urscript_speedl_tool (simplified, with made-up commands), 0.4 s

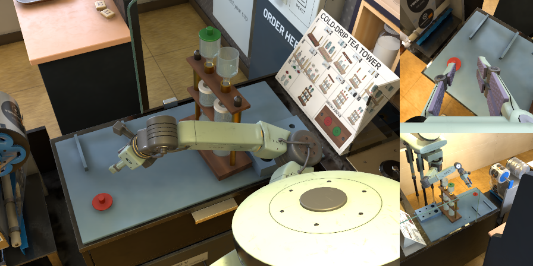R -210 922 732, -52 80 31, 51 0 86, 42. Base. Camera 1111, 0 74 67, 100 0 0

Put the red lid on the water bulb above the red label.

speedl(in_tool([-0.044, -0.092, 0.199, 0.00, -0.01, 0.00]), a=5)
rq_move(166)
set_base([0.000, 0.000, 0.000])
